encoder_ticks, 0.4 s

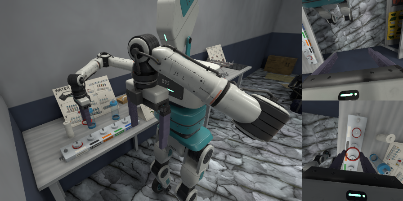R joints 108 65 -110 104 -84 84 37, 441 -349 972, -1 0 -100, 0 -100 0, 58. L joints 110 37 -73 99 112 -115 69, 406 170 1186, 0 0 -100, 0 100 0, 128. Torso joints 395. Base. Camera 653 477 1516, -57 -66 -48, -75 66 -2
3273,2789,794,3233,1096,3009,2471,58,3295,2473,1214,3174,3319,742,2830,128,395,0,0,2048

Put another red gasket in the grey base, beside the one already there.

3195,2788,734,3216,1037,2888,2460,55,3296,2473,1214,3173,3320,742,2830,128,395,0,0,2048
